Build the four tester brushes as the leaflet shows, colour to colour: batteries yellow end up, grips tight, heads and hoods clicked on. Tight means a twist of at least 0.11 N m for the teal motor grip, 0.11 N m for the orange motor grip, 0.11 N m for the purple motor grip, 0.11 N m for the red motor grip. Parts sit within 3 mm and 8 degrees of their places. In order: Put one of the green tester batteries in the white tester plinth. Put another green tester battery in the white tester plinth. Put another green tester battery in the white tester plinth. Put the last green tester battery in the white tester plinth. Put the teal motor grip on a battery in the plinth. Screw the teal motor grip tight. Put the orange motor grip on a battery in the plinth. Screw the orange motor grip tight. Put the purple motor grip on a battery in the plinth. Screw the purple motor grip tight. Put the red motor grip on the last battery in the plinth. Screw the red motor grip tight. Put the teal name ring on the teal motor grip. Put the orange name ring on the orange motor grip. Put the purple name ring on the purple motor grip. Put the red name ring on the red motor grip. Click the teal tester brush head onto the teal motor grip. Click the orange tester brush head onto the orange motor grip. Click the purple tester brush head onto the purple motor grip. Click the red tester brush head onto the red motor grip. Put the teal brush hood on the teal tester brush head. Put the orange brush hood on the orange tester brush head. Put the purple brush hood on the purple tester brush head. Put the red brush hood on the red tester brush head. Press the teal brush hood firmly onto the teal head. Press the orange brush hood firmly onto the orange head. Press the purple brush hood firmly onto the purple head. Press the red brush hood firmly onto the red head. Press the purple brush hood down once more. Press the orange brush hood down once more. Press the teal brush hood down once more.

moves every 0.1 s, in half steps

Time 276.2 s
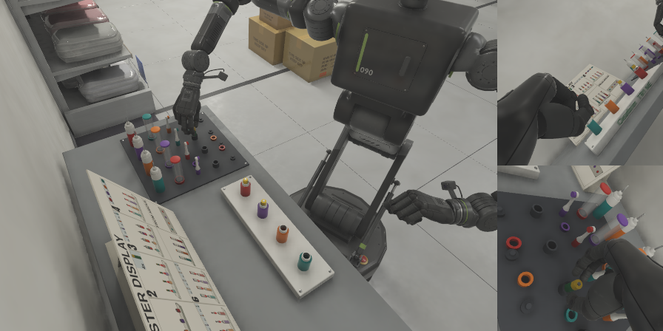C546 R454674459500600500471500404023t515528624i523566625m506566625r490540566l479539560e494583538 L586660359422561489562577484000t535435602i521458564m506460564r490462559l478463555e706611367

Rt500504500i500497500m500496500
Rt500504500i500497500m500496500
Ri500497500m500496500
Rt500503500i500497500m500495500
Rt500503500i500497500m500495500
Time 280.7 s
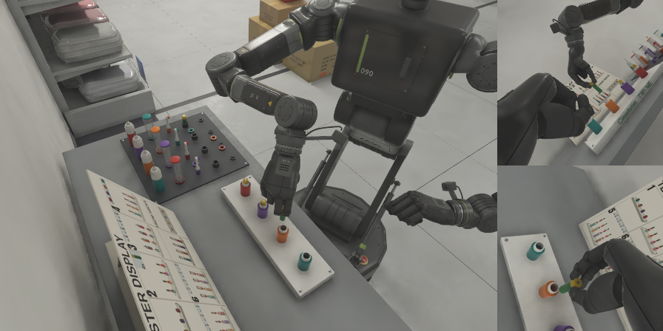C546 R523650357500600500471500404004t515537624i524559625m506554625r490543556l478542551e486615447 L587660358422561489562577485000t535435602i521458564m506460564r490462559l478463555e706611367

R513528484t501512496i498491497m500495498
R506526495
R501518502
hold
hold
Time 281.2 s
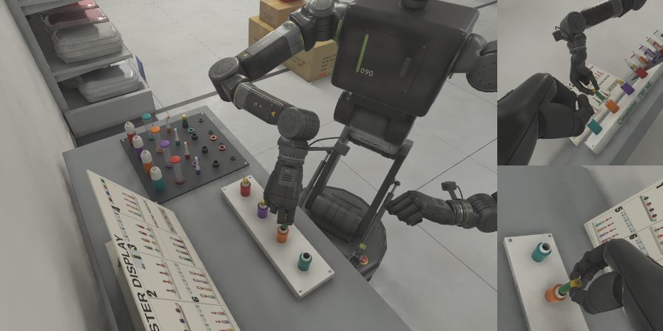C546 R524655355500600500471500404004t515537624i524559625m506554625r490543556l478542551e488618445 L586660358421561489562577485000t535435602i521458564m506460564r490462559l478463555e706611367

hold
R498498501
hold
R498498504
hold
R498498504
Rt502512496
hold
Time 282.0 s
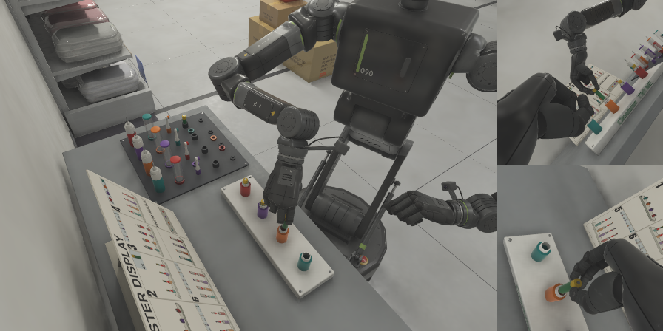C546 R524655356500600500471500404004t515537624i524559625m506554625r490543556l478542551e488618446 L586660358422561489562577484000t535435602i521458564m506460564r490462559l478463555e706611367

hold
R498500504497500500500
R497502505496500501500
R497504505496500501500e495498509
R499504506496500501500
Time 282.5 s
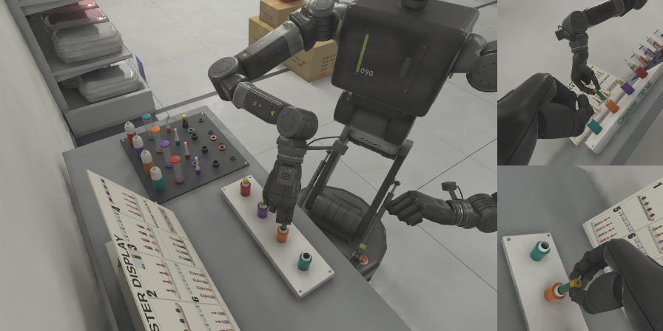C546 R524656356499600498471498404004t515537624i524559625m506554625r490543556l478542551e487618447 L586660358422561489562577484000t535435602i521458564m506460564r490462559l478463555e706611367

R498502504
R500504503
R498506501
R500510503
R498516504
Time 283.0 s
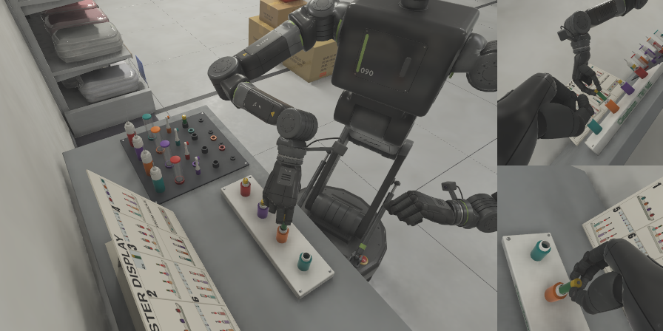C546 R524657356499600496471496404004t515537624i524559625m506553625r490543556l478542551e487618448 L587660358421561489562577484000t535435602i521458564m506460564r490462559l478463555e706611367

R501524504
R501530504
R500530503
R498526501t504512497i498490497m500501501
R500520503
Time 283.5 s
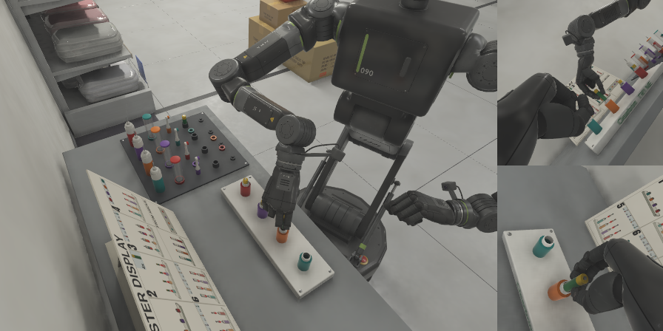C546 R524662356499600496471496404001t513539623i524560625m506550623r490543556l478542551e488621449 L587660358421561489562577485000t535435602i521458564m506460564r490462559l478463555e706611367

R500516503t506511497i498489496
R501512502
R501512502
Rt507510497
hold
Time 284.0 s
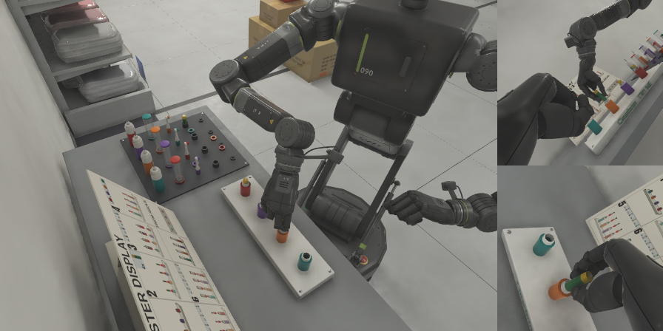C546 R523663356499600496471496404001t513539624i524560625m506551624r490543556l478542551e488622449 L586660358422561489562577484000t535435602i521458564m506460564r490462559l478463555e706611367

hold
R503506503
R504504505t508510497i498488496
R503500503
R503498503
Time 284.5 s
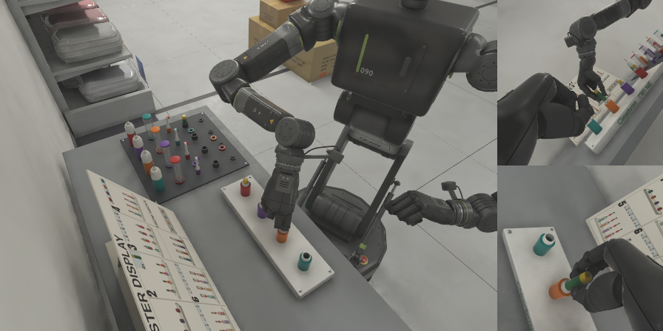C546 R523663356499600496471496404002t514539624i525560625m506551624r490543556l478542551e488621449 L586660358421561489562577484000t535435602i521458564m506460564r490462559l478463555e706611367

R501494502
R501492502t508510497m500497498
R501490502t507508497i497490496m500498498
R500490503t503504499i498493498m500501500
Rt501504499i498494498l500500501
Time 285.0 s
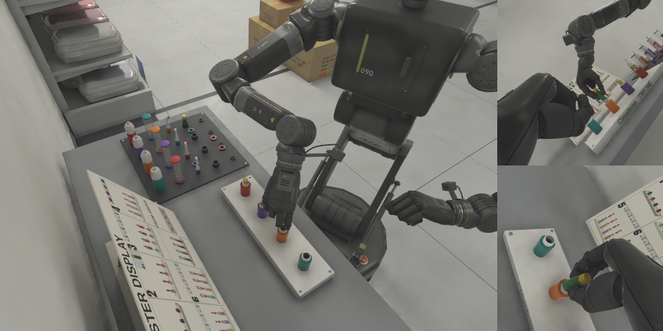C546 R524662356499600496471496404003t518537624i524560625m506549623r490543556l478542551e488621448 L587660358421561489562577485000t535435602i521458564m506460564r490462559l478463555e706611367

Rr500499501
hold
Rt501506498l501499501
Rt501507498
R500500503500500503500t501508498i499493498m500499500
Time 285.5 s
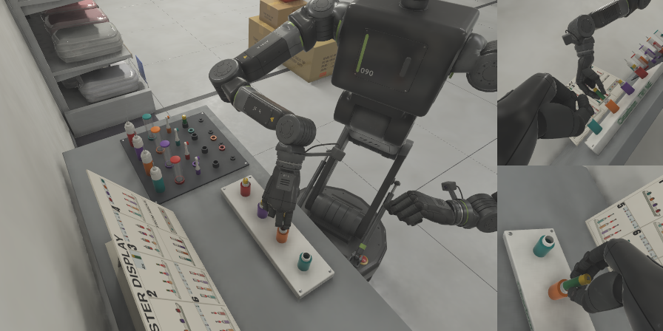C546 R524661356499600496471496404005t516536625i523560625m506551624r490542557l478541552e488621449 L587660358422561489562577484000t535435602i521458564m506460564r490462559l478463555e706611367

R498500501501500507500
R500500500500500510500l500501499
R500498500500500510500i499492498r500501499
R498498501500500510500
R496498501500500510500t501508497i499492497
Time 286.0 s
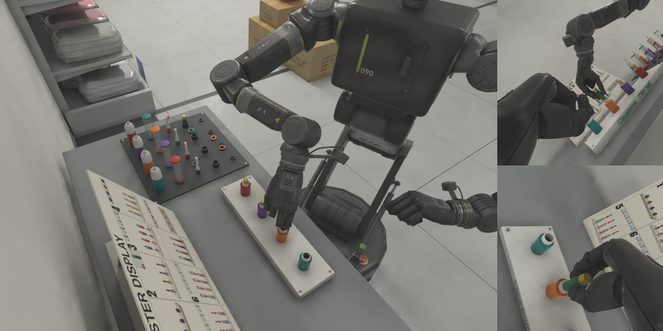C546 R523662356491600497471495404004t516537625i524560626m506550624r490543556l478542551e489620447 L587660358422561489562577485000t535435602i521458564m506460564r490462559l478463555e706611367

R498500501500500510500
R500498500501500507500
hold
Rt503505499i498494498
Rr500500501l500500501
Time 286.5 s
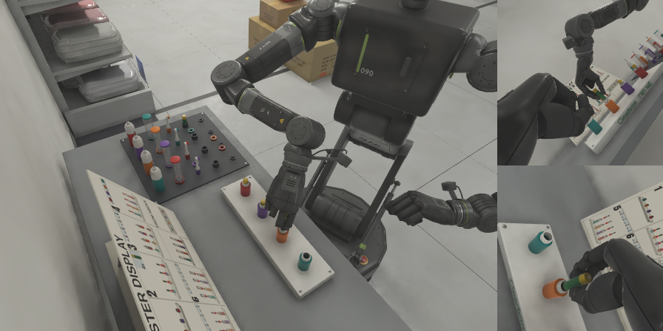C546 R523662356486599497472494404003t515537624i524560625m506550624r490543556l478542551e489620445 L587660358421561489562577485000t535435602i521458564m506460564r490462559l478463555e706611367

hold
Rr500499501l501499501
R500500503497500500500
R500500503494500499500
R500502503493500498500
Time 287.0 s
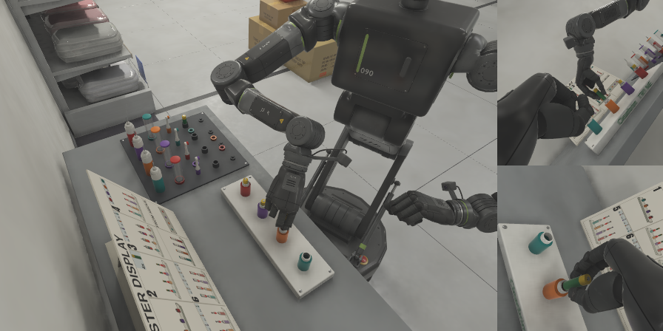C546 R523662356486599496472492404004t516536625i523560625m506550624r490542558l479541552e489621446 L587660358421561489562577485000t535435602i521458564m506460564r490462559l478463555e706611367

R500500503493500498500
hold
R500500503
hold
hold
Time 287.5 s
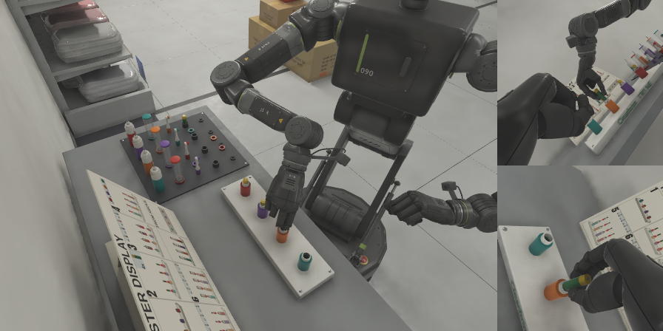C546 R524662356487599493472489405004t516536625i523560625m506550624r490542558l479541552e489622447 L587660358421561489562577485000t535435602i521458564m506460564r490462559l478463555e706611367

R498500501
R497502503
R497504503
R498504501
R498504501
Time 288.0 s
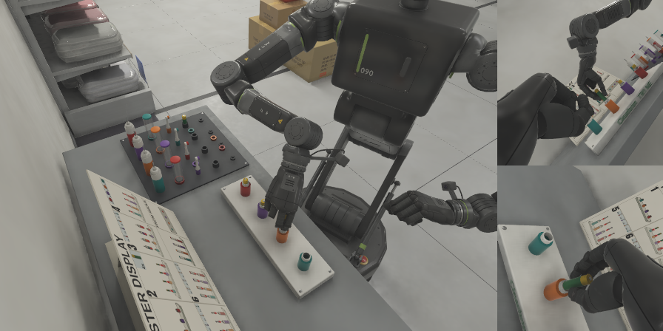C546 R523663356487599493472489405004t516536625i523560625m506550624r490542558l479541552e489622448 L587660358422561489562577484000t535435602i521458564m506460564r490462559l478463555e706611367

R501506502t502507498
R500508503t502508498i499493498
R500510503t502510497i499492497m500499499r499501499l500501499
Rt503511497i499491497m500498499
R500508503t504512496i498490497r500501498
